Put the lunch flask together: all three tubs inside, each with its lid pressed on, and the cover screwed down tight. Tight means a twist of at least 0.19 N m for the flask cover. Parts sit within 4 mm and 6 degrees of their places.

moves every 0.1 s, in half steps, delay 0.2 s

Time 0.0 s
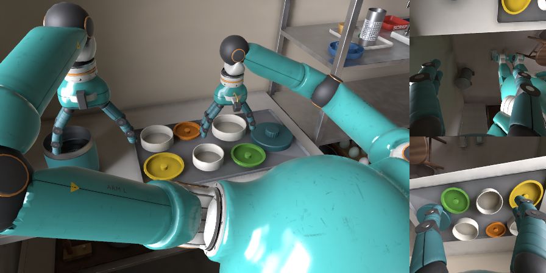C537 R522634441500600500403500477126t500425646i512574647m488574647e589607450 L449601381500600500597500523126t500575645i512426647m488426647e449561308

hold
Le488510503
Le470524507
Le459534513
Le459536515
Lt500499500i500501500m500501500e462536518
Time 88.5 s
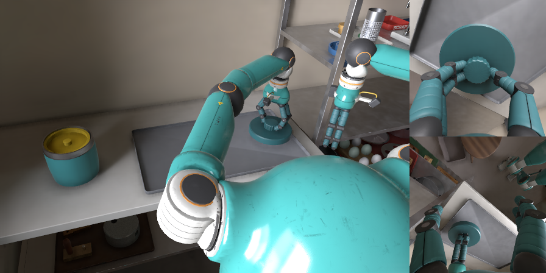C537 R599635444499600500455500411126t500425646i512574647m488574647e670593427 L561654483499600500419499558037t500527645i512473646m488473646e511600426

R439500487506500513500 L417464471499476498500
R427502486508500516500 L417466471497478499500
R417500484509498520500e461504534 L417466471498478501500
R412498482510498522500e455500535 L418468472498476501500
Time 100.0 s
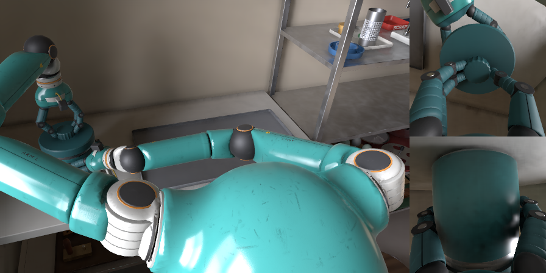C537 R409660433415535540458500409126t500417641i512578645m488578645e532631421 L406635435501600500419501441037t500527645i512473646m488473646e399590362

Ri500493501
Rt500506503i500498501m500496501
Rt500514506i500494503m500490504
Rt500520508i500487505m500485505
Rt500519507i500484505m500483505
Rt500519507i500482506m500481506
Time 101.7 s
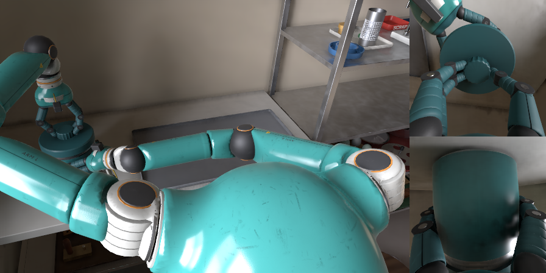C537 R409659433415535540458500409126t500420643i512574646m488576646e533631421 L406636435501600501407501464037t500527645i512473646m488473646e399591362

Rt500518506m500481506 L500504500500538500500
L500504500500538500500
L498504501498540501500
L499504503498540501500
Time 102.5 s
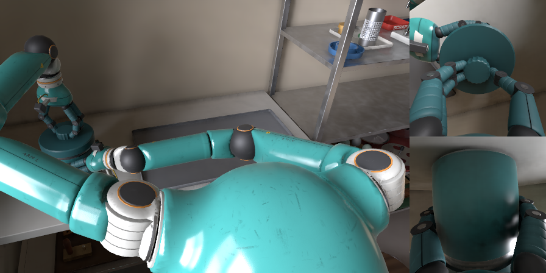C537 R409659433415535539458500409126t500420643i512573647m488575646e533631421 L406636436501600500402501521037t500527645i512473646m488473646e399592363

L498504501500538500500
L499504503500538500500
L499504503500538500500
L499502503500538500500
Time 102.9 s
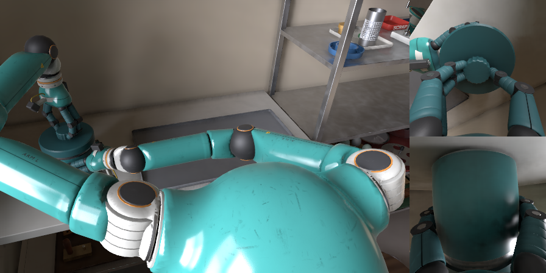C537 R409659433415535539458500409126t500420643i512573647m488575646e533631421 L406636436501600500413501549037t500527645i512473646m488473646e399592363

L501504502500540500500
L500504500500540500500
L500504500500538500500
L500504500500538500500
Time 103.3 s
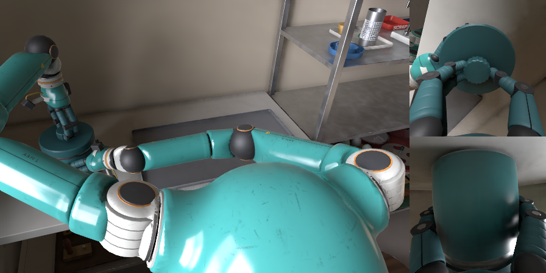C537 R409659433415535540458500409126t500420643i512573647m488575646e533631421 L406636436501600500431501572037t500527645i512473646m488473646e399593363

Rt500517506i500482505m500480506 L501504502500538500500
L501502502500538500500
L501504502500540500500
L501504502500540500500
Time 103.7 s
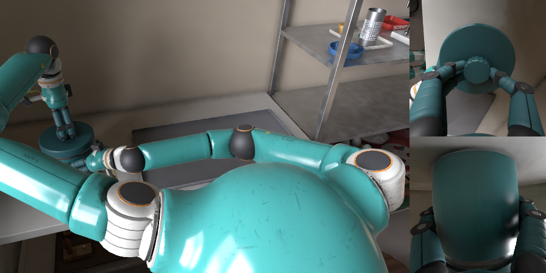C537 R409659433415535540458500409126t500420642i512573647m488575646e533631421 L406636436501600499454501589037t500527645i512473646m488473646e399593364

L501502502500538500500
L501504502500538500500
L501504502500538500500
L501504502500538500500
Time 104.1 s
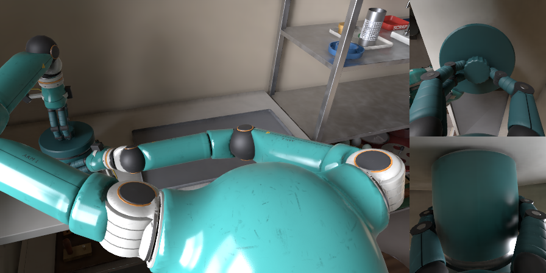C537 R409659433415535539458500409126t500420642i512573647m488575646e533631421 L406636436500600499482501598037t500527645i512473646m488473646e399594364

L501502502500538500500
L501504502500540500500
L501504502500540500500
L500502500500538500500
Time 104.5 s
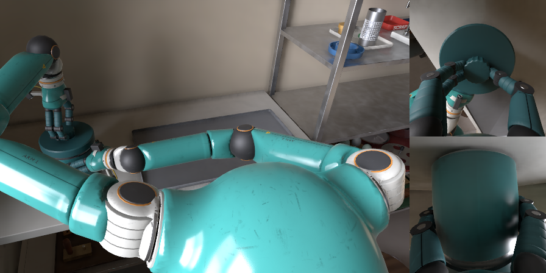C537 R409659433415535539458500409126t500420642i512573647m488575646e533631421 L406636436500600499511501599037t500527645i512473646m488473646e399594364

L500502500500534500500
L501502502500522500500
hold
hold
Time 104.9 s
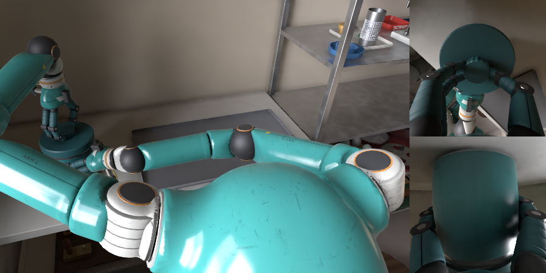C537 R409659433415535540458500409126t500420642i512573647m488575646e533631421 L406636436500600499535501594037t500527645i512473646m488473646e399594364

L500502500500502500500
L500504500500510500500
L501504502500518500500
L501504502500528500500
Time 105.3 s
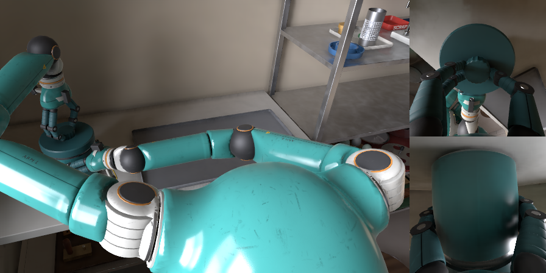C537 R409659433415535539458500409126t500420642i512573647m488575646e533631421 L406636436499600499538501592037t500527645i512473646m488473646e399594364

L500502500499536498500
L500502500499538498500
L501504502500538500500
L503504501500540500500
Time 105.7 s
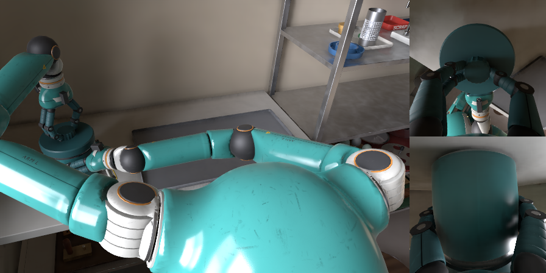C537 R409659433415535539458500409126t500420642i512573647m488575646e533631421 L406636436500600499559501580037t500527645i512473646m488473646e399595364

L502502499500540500500
L500502500500538500500
L500504500500538500500
L502504499500538500500
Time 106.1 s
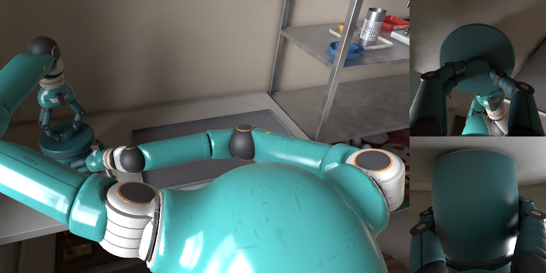C537 R409659433415535540458500409126t500420642i512573647m488574646e533631421 L406636436499600499580501560037t500527645i512473646m488473646e399595364

L502502499500538500500
L502502499500540500500
L502504499500540500500
L500502500499538498500
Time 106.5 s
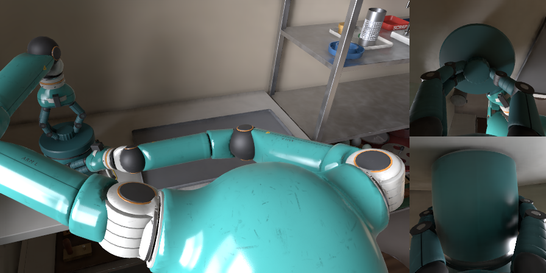C537 R409659433415535540458500409126t500420642i512573647m488574646e533631421 L406636436499600500594501534037t500527645i512473646m488473646e399595364

L500502500499538498500
L502504499500538500500
L502502499500538500500
L502502499500540500500
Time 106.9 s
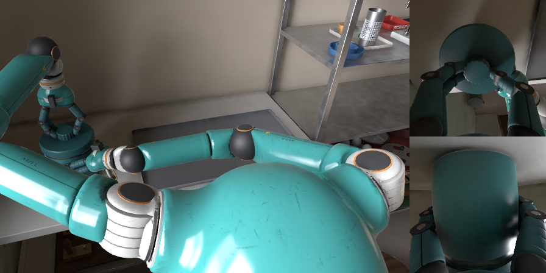C537 R409659433415535540458500409126t500420642i512573647m488574646e533631421 L406636436499600500600501505037t500527645i512473646m488473646e398596364

L502504499500540500500
Rt500516506 L502504499500538500500
L502502499500538500500
L500502500499538498500
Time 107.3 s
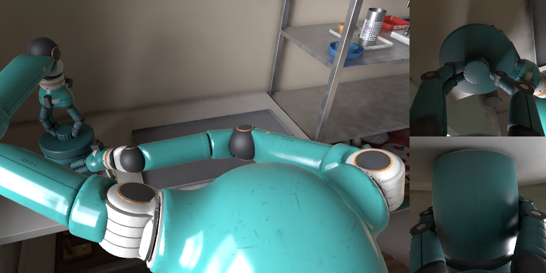C537 R409659433415535540458500409126t500420642i512573647m488574646e533631421 L406636436499600501597501476037t500527645i512473646m488473646e398596363

L500504500499538498500
L502502499500538500500
L502502499500540500500
L502504499500540500500
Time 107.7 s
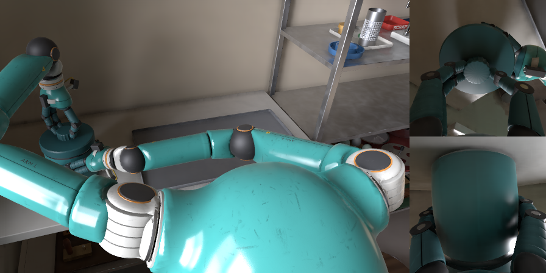C537 R409659433415535540458500409126t500419642i512573647m488574646e533631421 L406636435499600501586501449037t500527645i512473646m488473646e398597363

L502504499500538500500
L502502499500538500500
L502502499498538501500
L502504499498538501500
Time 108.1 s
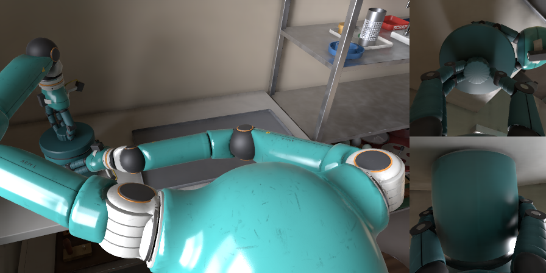C537 R409659433415535540458500409126t500419642i512573647m488574646e533631421 L406637435499600501568501426037t500527645i512473646m488473646e398597363

L500504500499540498500
L500502500499540498500
L502502499500538500500
L501502497500538500500
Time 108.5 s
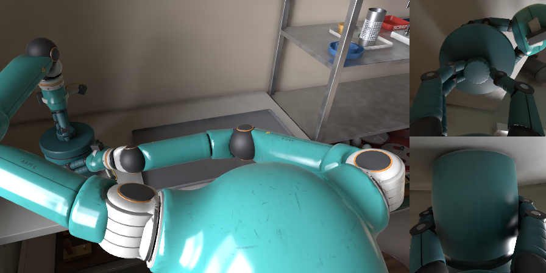C537 R409659433415535540458500409126t500419642i512573647m488574646e533631421 L406637435500600501543501410037t500527645i512473646m488473646e398597363

L499504498500538500500
L500504500500538500500
L500502500500536500500
L502502499498522501500
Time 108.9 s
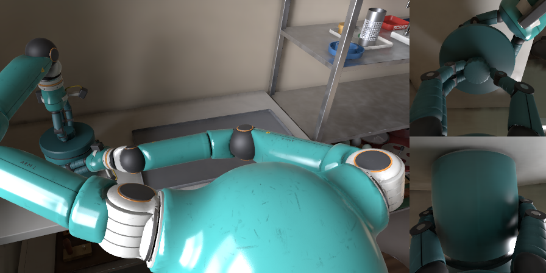C537 R409659433415535540458500409126t500419642i512573647m488574646e533631421 L406637435500600501516501401037t500527645i512473646m488473646e398598363

L502502499498508501500
hold
hold
Lt500484495i500514497m500513497
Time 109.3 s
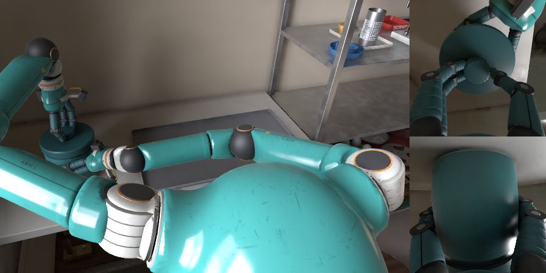C537 R409659433415535540458500409126t500419642i512573647m488574646e533631421 L406637435500600501506501400038t500527645i512472646m488472646e398598363

Lt500501500i500501500m500501500
Lt500501500i500499500m500499500
Lt500503500i500498500m500498500
L499500498t500503500i500497500m500497500
L499498498500496500500t500508500i500493500m500493500
L500498500500480500500i500492500m500492500
L498498501500458500500i500494500m500494500
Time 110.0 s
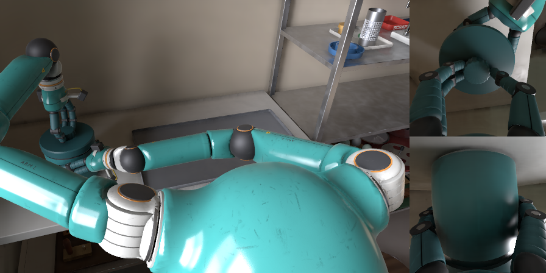C537 R409659433415535540458500409126t500419642i512573647m488574646e533631421 L406637435500600501506501400045t500531645i512469647m488469647e398598363

L498500501499430498500t500503500i500498500m500498500
L500500500501406497500
L500500500500394500500
L500500500500392500500
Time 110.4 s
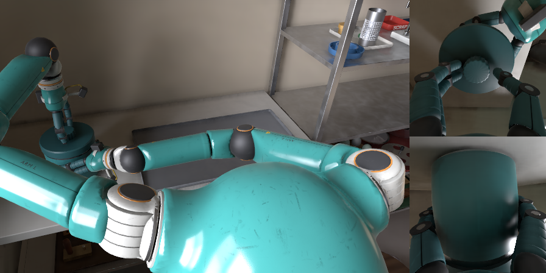C537 R409659433415535540458500409126t500419642i512573647m488574646e533631421 L406637435500600500545500411058t500537645i512463647m488463647e398598363

L501500502500392500500e501494497
L500500500500392500500
L500500500500392500500
L500500500501392497500
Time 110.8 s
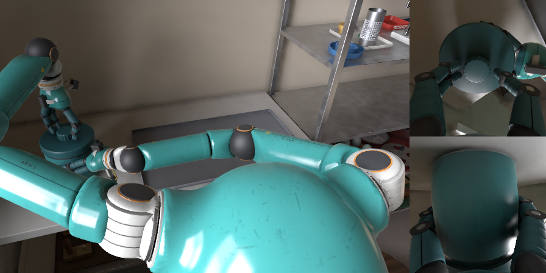C537 R409659433415535540458500409126t500419642i512573647m488574646e533631421 L406636435500600501596500472058t500538645i512463647m488463647e398597363

L501500502501392497500
L500502500500392500500
L500502500500394500500e501490497
L500500500499394498500
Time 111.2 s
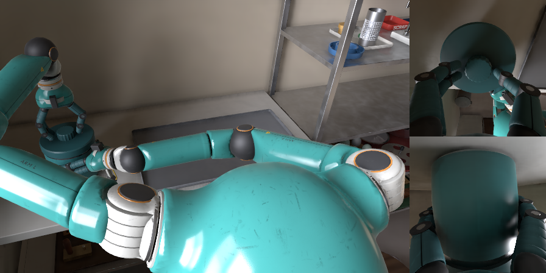C537 R409659433415535540458500409126t500419642i512573647m488574646e533631421 L406636435500600501586499551058t500538645i512463647m488463647e398597363

L500498500499392498500
L501500502500392500500
L499500503500392500500
L498500501500392500500
